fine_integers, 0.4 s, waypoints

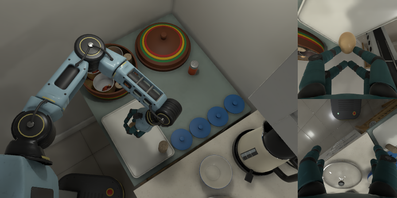R 348 17 1098, 0 0 -100, 0 100 0, 112, tips 19 -66 131, 19 66 131, -19 66 131, -19 -66 131. L 290 355 988, -60 1 -80, -2 -100 0, 23, tips 18 19 131, 19 -20 131, -19 -6 128, -19 8 128. Base. Camera 382 92 1898, -3 38 -93, 100 8 0
34779,1687,109845,2,-31390,27,11170,1857,-6584,13116,1857,6568,13122,-1857,6568,13122,-1857,-6568,13122,29022,35495,98828,-29750,352,9984,2313,1827,1888,13065,1857,-2045,13149,-1857,-589,12781,-1857,826,12763,0,0,0

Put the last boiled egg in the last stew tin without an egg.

34767,1664,109850,0,-31402,17,11170,1857,-6583,13117,1857,6567,13123,-1857,6567,13123,-1857,-6567,13123,20685,47078,98926,-27069,7680,9316,850,1830,1023,12796,1857,-636,12642,-1857,-460,12736,-1857,640,12682,-3,7,-4
